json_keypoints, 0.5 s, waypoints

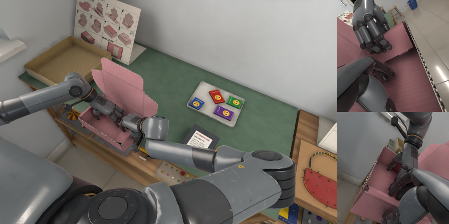R 418 -9 55, 3 15 -99, 34 93 15, 37, tips 18 22 123, 26 73 124, 6 76 124, -15 77 121. L 451 123 18, 1 -1 -100, -16 99 -2, 84, tips 17 5 123, 28 -96 125, 6 -95 124, -17 -97 121. Base. Camera 90 -268 773, 56 18 -81, 39 -92 7
{"right": {"points": [414.1, -27.5, 173.4, 408.3, -35.6, 50.5, 427.4, 17.1, 59.3], "thumb": [17.9, 21.7, 123.1], "index": [26.0, 73.5, 123.9], "middle": [5.6, 76.5, 123.7], "ring": [-15.3, 76.9, 120.9]}, "left": {"points": [450.4, 124.2, 137.5, 443.1, 173.7, 16.7, 459.6, 71.3, 18.3], "thumb": [16.8, 4.5, 123.1], "index": [28.1, -96.3, 125.3], "middle": [5.6, -95.3, 123.8], "ring": [-17.0, -96.6, 121.1]}, "base": [0.0, 0.0, 0.000]}

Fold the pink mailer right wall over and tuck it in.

{"right": {"points": [419.7, -20.5, 164.8, 418.2, -29.4, 44.2, 422.6, 0.1, 45.7], "thumb": [17.3, 32.7, 121.5], "index": [25.8, 65.9, 123.2], "middle": [5.6, 67.6, 123.8], "ring": [-15.1, 73.9, 120.9]}, "left": {"points": [450.9, 126.0, 127.5, 442.3, 175.1, 7.0, 458.5, 74.2, 8.0], "thumb": [17.0, 2.4, 123.6], "index": [28.0, -95.4, 125.4], "middle": [5.6, -96.0, 124.9], "ring": [-16.6, -96.9, 121.0]}}
